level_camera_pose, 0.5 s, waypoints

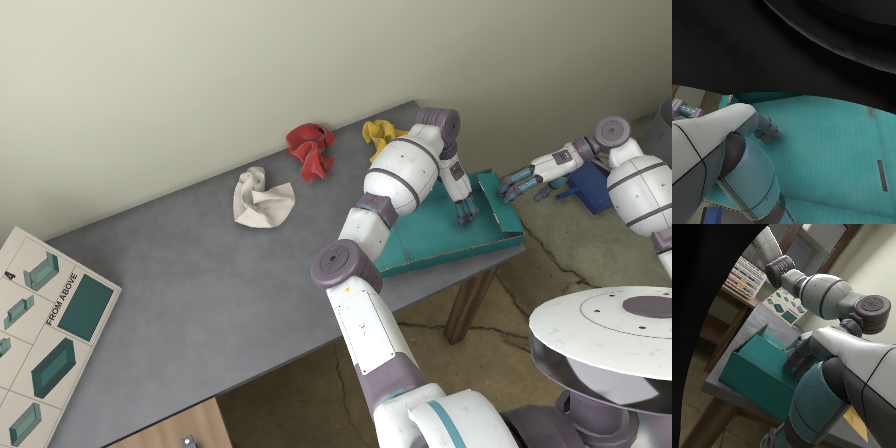R 446 1196 798, -40 91 -10, -87 -41 -25, 93, tips 21 1 153, 30 115 154, 6 114 154. L 236 1230 810, -16 98 15, -70 -22 68, 119, tips 21 21 148, 30 -137 150, 7 -137 150. Base. Camera 2007, -3 85 52, 100 4 0
R611799450460591490413459475093t500500500i500500500m500500500 L559808453484598515430478568119t500500500i500500500m500500500 B500500500

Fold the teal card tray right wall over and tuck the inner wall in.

R612800450461592489412460475091i500501500m500497500 L557810451479597515422474557119t501499500i500501500m500507502
